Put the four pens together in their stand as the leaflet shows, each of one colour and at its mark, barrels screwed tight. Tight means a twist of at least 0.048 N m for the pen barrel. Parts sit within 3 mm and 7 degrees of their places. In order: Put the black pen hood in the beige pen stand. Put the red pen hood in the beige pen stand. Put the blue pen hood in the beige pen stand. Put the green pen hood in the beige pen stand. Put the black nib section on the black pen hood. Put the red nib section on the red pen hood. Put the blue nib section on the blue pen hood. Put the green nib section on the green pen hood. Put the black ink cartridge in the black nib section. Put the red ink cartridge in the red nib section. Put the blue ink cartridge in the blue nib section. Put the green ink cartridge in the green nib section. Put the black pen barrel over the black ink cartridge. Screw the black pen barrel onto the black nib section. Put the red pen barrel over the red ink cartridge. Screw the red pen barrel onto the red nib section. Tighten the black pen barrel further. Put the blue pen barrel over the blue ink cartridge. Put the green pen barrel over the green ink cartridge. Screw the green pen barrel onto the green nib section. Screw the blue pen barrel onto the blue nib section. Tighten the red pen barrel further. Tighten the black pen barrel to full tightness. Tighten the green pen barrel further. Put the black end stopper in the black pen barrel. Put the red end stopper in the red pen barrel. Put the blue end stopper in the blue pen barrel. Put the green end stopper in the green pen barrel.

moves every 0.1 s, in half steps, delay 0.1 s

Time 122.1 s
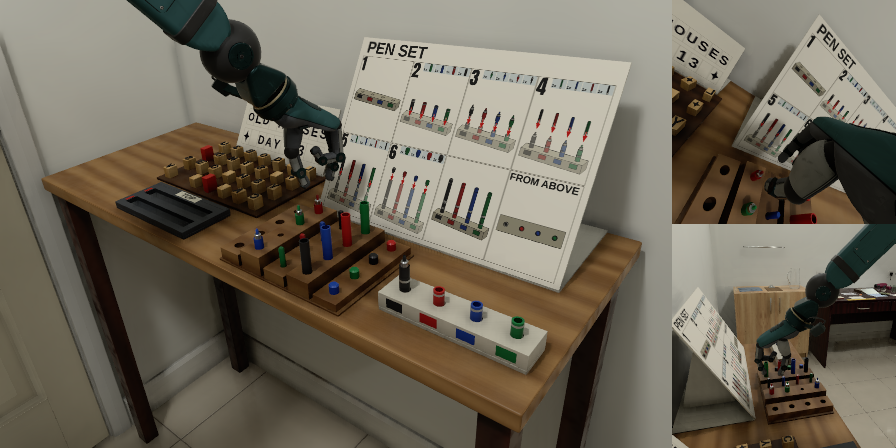C529 R488588450500600499586501551016t515525624i516568626m506543574e409475399

R496524506
R499516503
R500512500
R500510500
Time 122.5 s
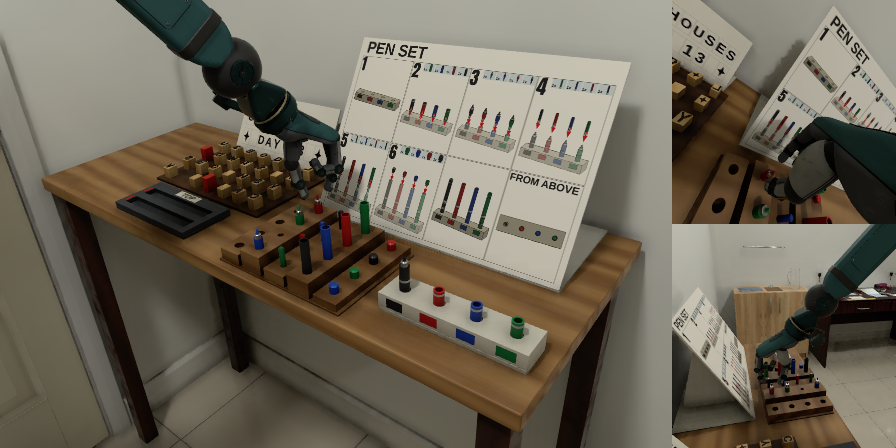C529 R488592451500600500585500552016t515525624i516568626m506543574e411478401

hold
hold
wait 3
R500504500t500503499i500497499
R499508498t500508498i500493498m500500498
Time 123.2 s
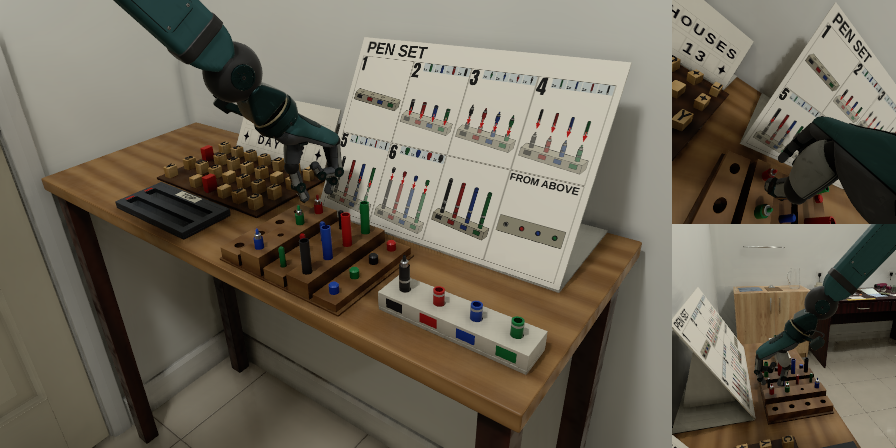C529 R488593451500600500585500552016t515525624i516568626m506543574e412478401

R499514498t500503500i500497500m500500499
R499516498t500506499i500495499m500500498
R500516500t500509498i501491498m500500497
R500514500t500497501i500503501m500500502
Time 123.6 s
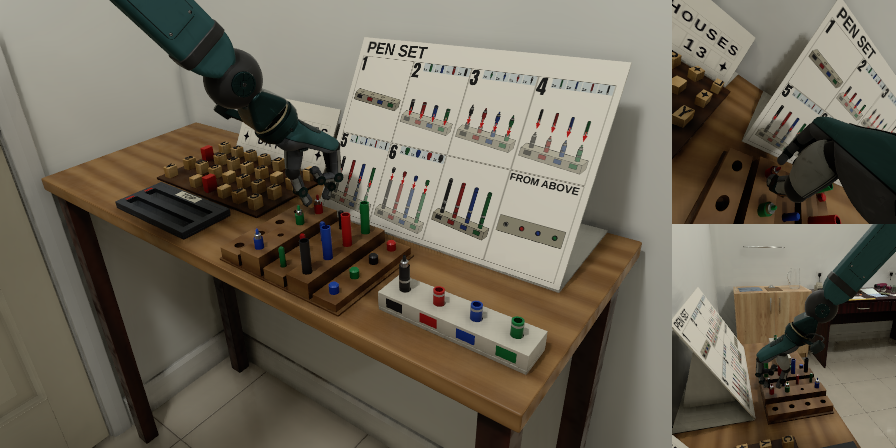C529 R488596451500600500585500552008t516530623i516563625m506543573e413479402

R500512500m500500502
R500512500t500492502i499509502
Ri499503500m500500501
Rt500499500
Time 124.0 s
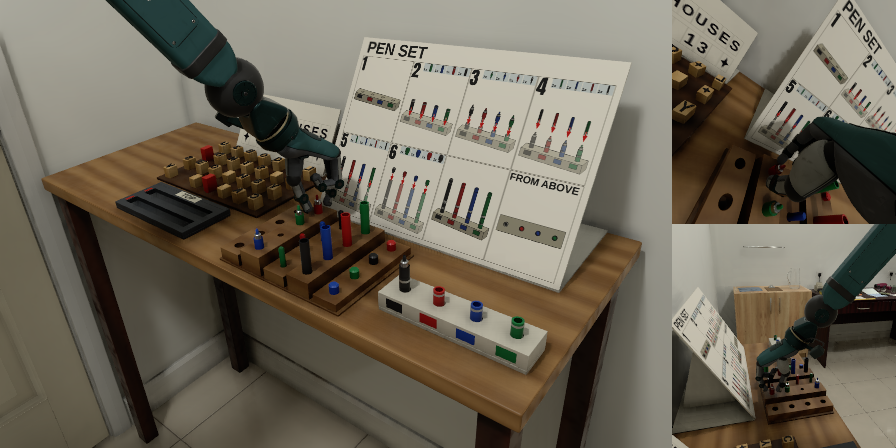C529 R488599451500600500586500552011t515528624i516566626m506543574e414481402

Rt500507500i500494500
Rt500506500i500495500
Rt500505500i501495500
Rt500505500i501494500
